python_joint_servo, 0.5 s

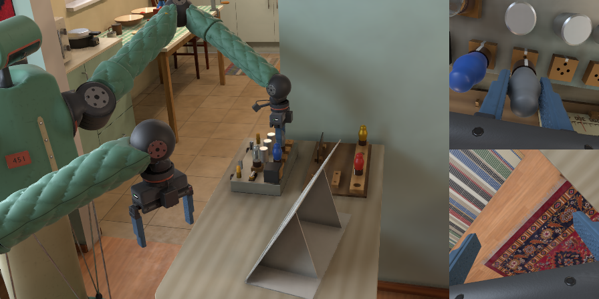R joints 89 17 -70 88 -92 110 -110, 797 68 330, 0 0 -100, 0 100 0, 110. L joints 42 122 -69 113 104 -61 23, 346 827 128, 0 1 -100, -52 85 1, 33. Torso joints 580. Base. Camera 1647 -378 972, -73 53 -44, 62 78 -8
right.servo_j([1.555, 0.298, -1.216, 1.537, -1.603, 1.916, -1.911])
right.gripper.move(0.110)
left.servo_j([0.742, 2.134, -1.211, 1.971, 1.819, -1.071, 0.409])
left.gripper.move(0.033)
torso.move(0.580)
base.move(0.000, 0.000, 0.000)

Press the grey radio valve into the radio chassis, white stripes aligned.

left.servo_j([0.737, 2.125, -1.222, 1.970, 1.810, -1.056, 0.415])
left.gripper.move(0.023)
